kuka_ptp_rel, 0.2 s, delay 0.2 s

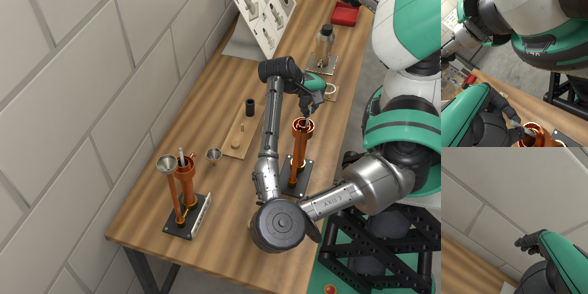R joints 98 44 -47 91 -116 104 -146, 564 -237 372, 0 0 -100, 100 0 0, 96, tips 15 -12 123, 21 106 124, 4 106 125, -13 107 122, -28 104 102. L joints 89 51 -61 130 126 -79 -39, 270 47 240, -3 -5 -100, 50 86 -5, 0, tips 15 -38 125, 16 -57 125, 7 -44 71, -10 -40 63, -21 -39 57. Torso joints 229. Camera 185 830 1009, 26 -59 -76, -94 -35 -5

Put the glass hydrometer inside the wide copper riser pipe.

L: PTP_REL {A1 -0.05, A2 0.10, A3 0.12, A4 -0.47, A5 0.15, A6 -0.37, A7 -0.44}
